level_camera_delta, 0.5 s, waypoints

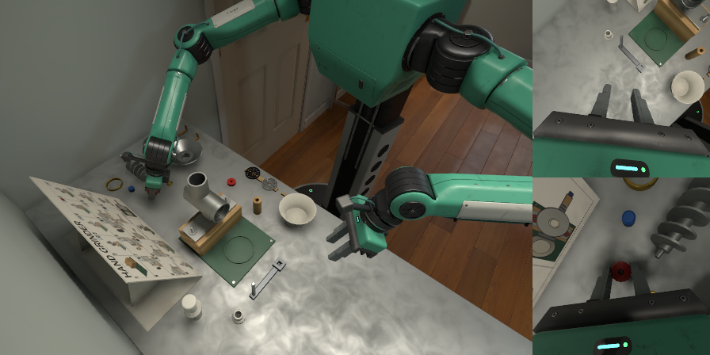R -381 849 627, -34 94 -3, -10 0 100, 31. L 157 601 299, -46 89 -5, 4 8 100, 33. Base. Camera 864, 1 77 63, 100 -2 0

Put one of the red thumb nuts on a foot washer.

R500326501500500500469 L500500500
